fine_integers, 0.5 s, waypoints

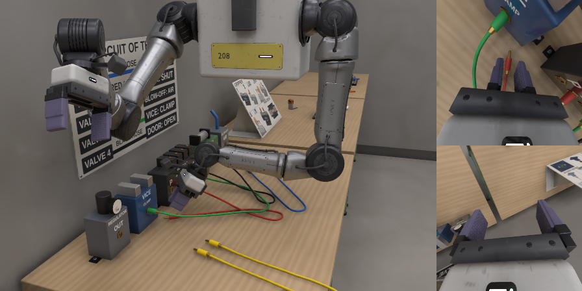R 636 -133 392, 44 20 -87, 90 -9 43, 94. L 239 -167 52, 35 -47 -81, -80 -60 0, 24. Base. Camera 1178 352 585, -88 -36 -32, -37 93 -2
63618,-13288,39226,20916,19920,7047,9400,23870,-16698,5232,24623,-12377,7912,2365,0,0,0

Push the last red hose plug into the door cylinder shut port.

63615,-13304,39248,20925,19916,7054,9400,23910,-16826,2157,24601,-12397,7907,2365,-9,-4,0
